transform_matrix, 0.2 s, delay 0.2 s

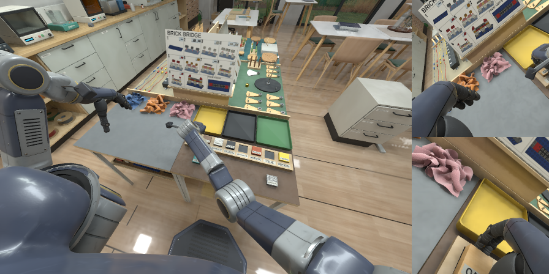R 567 209 41, 7 5 -100, 100 -2 7, 43, tips 15 18 124, 24 76 125, 6 76 125, -10 43 56, -22 42 51. L 367 410 318, 0 0 -100, -100 0 0, 96, tips 15 12 123, 21 -106 124, 4 -106 125, -13 -107 122, -28 -104 102. Base. Head 15 51. Camera 106 23 649, 60 16 -78, 26 -97 0
right matrix: 0.015 0.997 0.074 0.567 0.999 -0.018 0.047 0.209 0.048 0.074 -0.996 0.041; gripper: 0.043; thumb: 0.015 0.018 0.124; index: 0.024 0.076 0.125; middle: 0.006 0.076 0.125; ring: -0.010 0.043 0.056; little: -0.022 0.042 0.051
left matrix: 0.001 -1.000 -0.003 0.367 -1.000 -0.001 -0.003 0.410 0.003 0.003 -1.000 0.318; gripper: 0.096; thumb: 0.015 0.012 0.123; index: 0.021 -0.106 0.124; middle: 0.004 -0.106 0.125; ring: -0.013 -0.107 0.122; little: -0.028 -0.104 0.102
base: 0.000 0.000 0.000
head: 0.265 0.894

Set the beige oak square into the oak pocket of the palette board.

right matrix: 0.015 1.000 0.022 0.567 1.000 -0.015 0.000 0.209 0.001 0.022 -1.000 0.037; gripper: 0.028; thumb: 0.014 0.030 0.122; index: 0.023 0.069 0.124; middle: 0.006 0.070 0.124; little: -0.021 0.042 0.051
left matrix: 0.001 -1.000 -0.002 0.367 -1.000 -0.001 -0.002 0.410 0.002 0.002 -1.000 0.318
